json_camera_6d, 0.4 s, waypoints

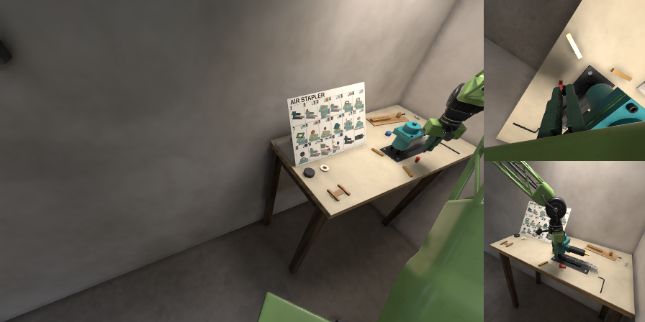R 787 -46 897, 0 71 71, -96 -19 20, 9. Base. Head 23 45. Camera 692, 0 -71 -71
{"arm": {"position": [0.787, -0.046, 0.897], "rotation": [-0.275, 0.681, -0.679, -0.962, -0.192, 0.197], "gripper": 0.009}, "base": [0.000, 0.000, 0.000], "head": [0.407, 0.783]}

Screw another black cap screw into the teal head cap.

{"arm": {"position": [0.773, -0.148, 0.869], "rotation": [-0.184, 0.696, -0.694, -0.983, -0.130, 0.130], "gripper": 0.000}, "base": [0.000, 0.000, 0.000], "head": [0.407, 0.784]}
